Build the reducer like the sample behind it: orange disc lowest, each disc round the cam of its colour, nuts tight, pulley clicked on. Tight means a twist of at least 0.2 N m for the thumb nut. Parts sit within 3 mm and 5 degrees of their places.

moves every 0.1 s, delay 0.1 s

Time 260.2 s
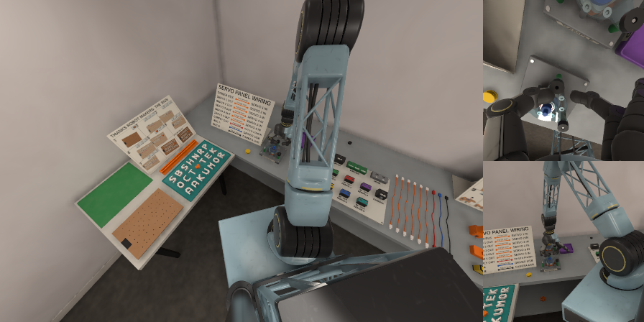C556 R563703421500600501598500480026t500473658i530625657m500522660r470625657e547535360

R507500517
R513500513t500503499
R504500510t500505499
R482500508t500507498
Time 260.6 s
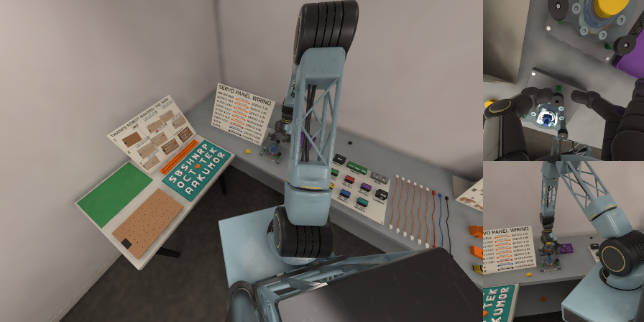C556 R564703427500600500598500480029t500471659i530625657m500523660r470625657e546538363

R474500503
R489499495t500501499
R502500487t500499500
R500501482m500496498
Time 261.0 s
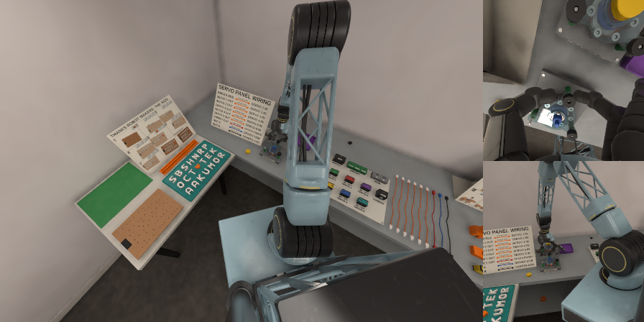C556 R559703426500600501598500480027t500475657i530625657m500526661r470625657e543537362

R493500483m500496498
R488500487
R498500490m500495498
R520500492m500494498
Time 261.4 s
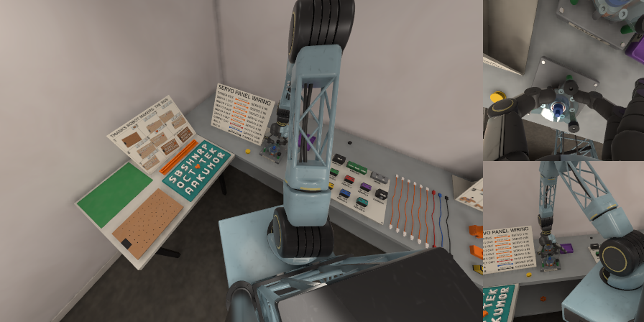C556 R557703420500600501598500480026t500475658i530625657m500524660r470625657e543535360

R526500496m500497499
R510500505m500501500
R497499514m500502501
R499500518e500506507
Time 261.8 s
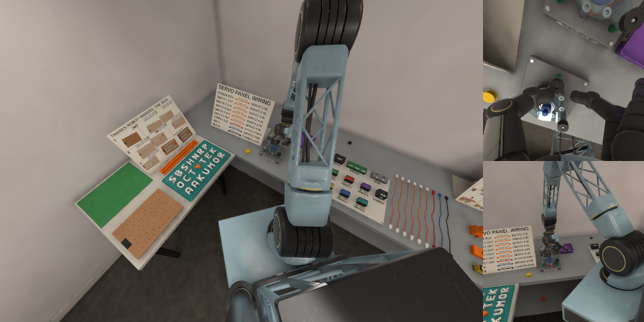C556 R563703421500600501598500480026t500473658i530625657m500523659r470625657e546535361

R507500517e505506507
R514500513t500503499e508506505
R504500510t500505499e501505504
R482500508e488503503
